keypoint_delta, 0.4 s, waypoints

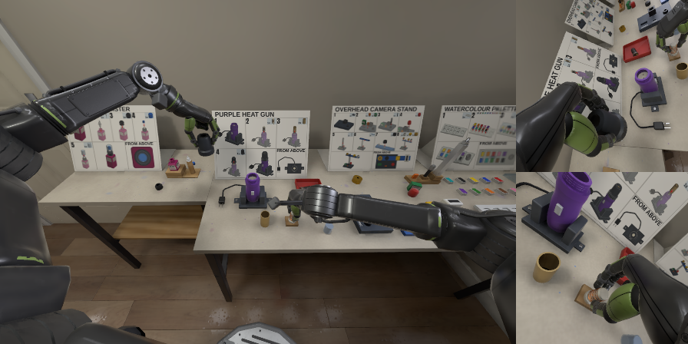R 122 496 351, 0 100 0, -3 0 100, 18, tips 15 30 125, 24 62 126, 6 62 126, -10 40 66, -21 39 59. L -177 299 499, 0 100 0, -89 0 -45, 35, tips 15 -21 124, 24 -70 125, 7 -72 125, -10 -43 55, -22 -42 51. Base. Camera 548, 0 66 76, 100 0 0

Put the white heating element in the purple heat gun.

R500496500499499516500499484t500511498i499493499m500495498r500500495l501500497 L500500500514500507487500493t503468490i497514497m499517493r500501500l500500500 B500500500
